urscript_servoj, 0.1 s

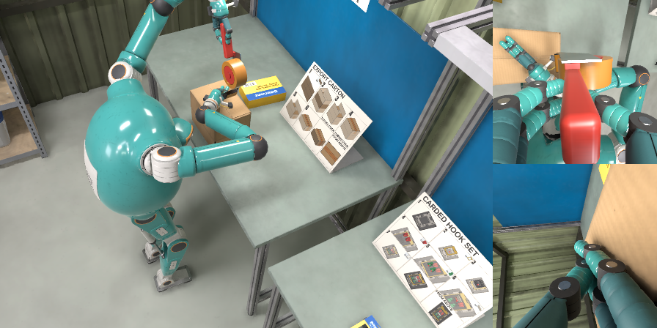R joints 90 28 -87 121 -4 -66 -83, 425 175 215, 69 69 -19, -13 -14 -98, 0, tips 0 19 145, 12 8 155, -12 13 157. L joints 124 61 -58 78 -52 105 -22, 392 101 526, 7 -41 -91, 4 -91 42, 16, tips 0 17 145, 12 -17 146, -12 -15 146. Torso joints 486. Base. Camera -227 -1187 1571, 32 54 -78, 89 -44 6
servoj([1.5691, 0.4952, -1.5102, 2.1179, -0.0622, -1.1483, -1.4557]) # right
rq_move(255) # right
set_thumb([0.000, 0.019, 0.145]) # right
set_index([0.012, 0.008, 0.155]) # right
set_middle([-0.012, 0.013, 0.157]) # right
servoj([2.1697, 1.0565, -1.0092, 1.3612, -0.8992, 1.8282, -0.3802]) # left
rq_move(224) # left
set_thumb([0.000, 0.017, 0.145]) # left
set_index([0.012, -0.017, 0.146]) # left
set_middle([-0.012, -0.015, 0.146]) # left
set_torso([0.486])
set_base([0.000, 0.000, 0.0000])

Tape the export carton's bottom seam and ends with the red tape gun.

servoj([1.5509, 0.4895, -1.5207, 2.1107, -0.0890, -1.1468, -1.4467]) # right
set_thumb([0.000, 0.039, 0.131]) # right
set_index([0.012, -0.010, 0.149]) # right
set_middle([-0.012, 0.008, 0.156]) # right
servoj([2.2184, 0.9223, -1.0353, 1.3083, -0.9370, 1.8082, -0.3231]) # left
rq_move(254) # left
set_thumb([0.000, -0.015, 0.126]) # left
set_index([0.012, 0.007, 0.136]) # left
set_middle([-0.012, 0.010, 0.134]) # left
set_base([0.000, 0.000, -0.0001])
